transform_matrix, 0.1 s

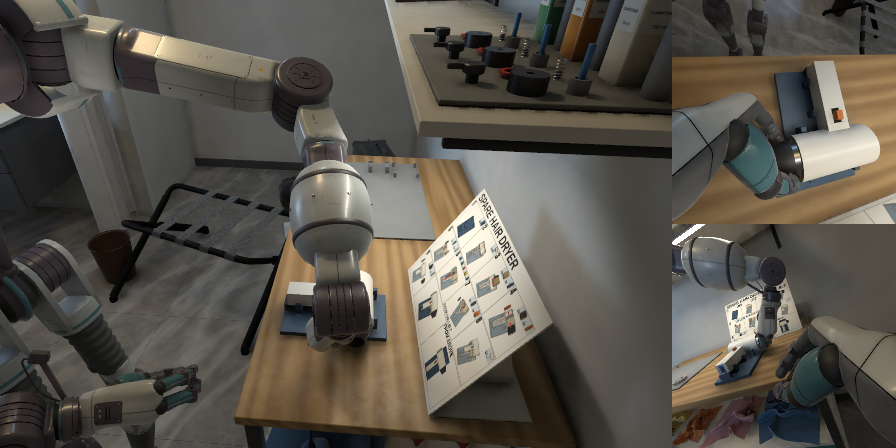R 384 3 67, 8 86 -50, 97 5 25, 6, tips 22 45 153, 30 71 155, 6 71 154. L 631 239 57, 33 71 -63, 73 24 64, 33, tips 20 -21 153, 22 -93 155, 9 -56 79. Base. Camera 817 -338 728, -31 77 -56, 92 38 2
right matrix: -0.240 0.967 0.079 0.384 0.500 0.053 0.864 0.003 0.832 0.247 -0.497 0.067; gripper: 0.006; thumb: 0.022 0.045 0.153; index: 0.030 0.071 0.155; middle: 0.006 0.071 0.154
left matrix: -0.604 0.727 0.327 0.631 0.667 0.236 0.707 0.239 0.437 0.645 -0.627 0.057; gripper: 0.033; thumb: 0.020 -0.021 0.153; index: 0.022 -0.093 0.155; middle: 0.009 -0.056 0.079
base: 0.000 0.000 0.000

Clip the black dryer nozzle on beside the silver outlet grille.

right matrix: -0.243 0.967 0.079 0.383 0.501 0.055 0.864 0.004 0.831 0.249 -0.498 0.067; middle: 0.006 0.071 0.155
left matrix: -0.598 0.729 0.333 0.629 0.672 0.229 0.704 0.243 0.437 0.645 -0.627 0.057; gripper: 0.018; thumb: 0.024 -0.042 0.149; index: 0.025 -0.073 0.151
